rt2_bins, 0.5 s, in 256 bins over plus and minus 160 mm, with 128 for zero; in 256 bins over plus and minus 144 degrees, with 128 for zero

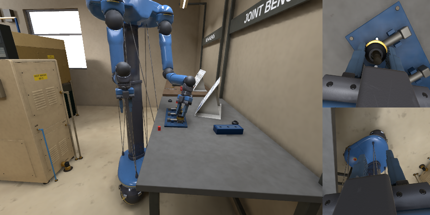R 364 -318 148, 0 0 -100, -34 -94 0, 38. L 471 20 72, 3 -37 -93, -100 -6 0, 41. Base. Camera 1101 -675 424, -73 61 -31, 64 77 0

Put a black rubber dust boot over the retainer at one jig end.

0 128 128 128 128 128 128 152 128 128 123 128 128 128 106 128 128 128
